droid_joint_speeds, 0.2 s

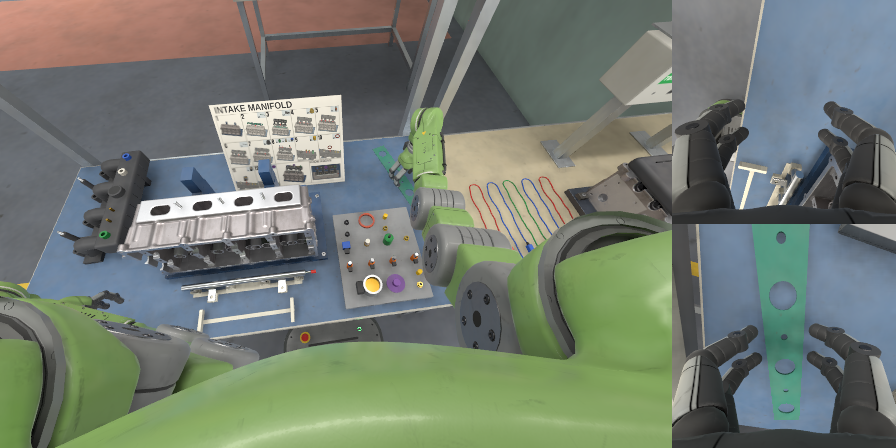R joints 16 42 3 48 143 113 22, 622 -349 13, 0 0 -100, -27 96 0, 56, tips 18 -36 146, 18 36 147, -18 36 147, -18 -36 147. L joints 68 -10 49 73 120 148 -113, 232 570 67, 0 0 -100, 96 27 0, 88, tips 18 52 147, 18 -52 147, -18 -52 147, -18 52 147. Torso joints 642. Base. Camera 95 -8 748, 45 -6 -89, -14 -99 0

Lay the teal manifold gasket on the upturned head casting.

[0.00, 0.08, -0.14, -0.15, 0.15, -0.29, 0.15, 0.55, 0.000, 0.000, 0.000, 0.000, 0.000, 0.000, 0.000, 0.000, 0.000, 0.000, 0.000, 0.000, 0.00, 0.00, 0.00, 0.00, 0.00, 0.00, 0.00, 0.30, 0.000, 0.000, 0.000, 0.000, 0.000, 0.000, 0.000, 0.000, 0.000, 0.000, 0.000, 0.000, 0.000, 0.000, 0.000, 0.00]
